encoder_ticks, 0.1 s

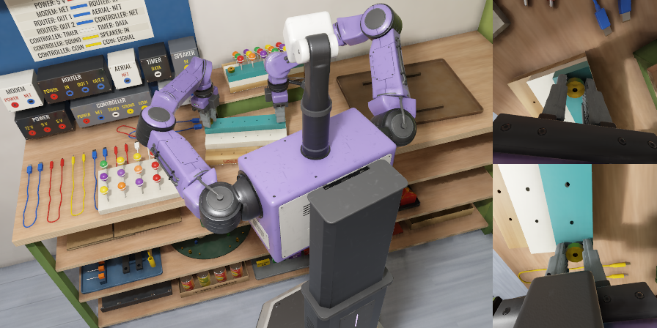R joints 131 27 40 105 -37 -69 3, 486 -144 92, 0 0 -100, 93 -38 0, 24. L joints 105 15 66 67 84 93 51, 596 73 93, 0 0 -100, 53 -85 0, 25. Torso joints 705. Base. Camera -591 426 1159, 64 -25 -73, -46 -89 -9
3544,2355,2503,3242,1624,1266,2078,24,3240,2214,2794,2805,3006,3105,2628,25,705,0,0,2048

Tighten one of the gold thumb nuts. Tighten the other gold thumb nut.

3601,2280,2424,3241,1702,1337,2388,14,3244,2211,2787,2802,3014,3101,2239,15,705,0,0,2048
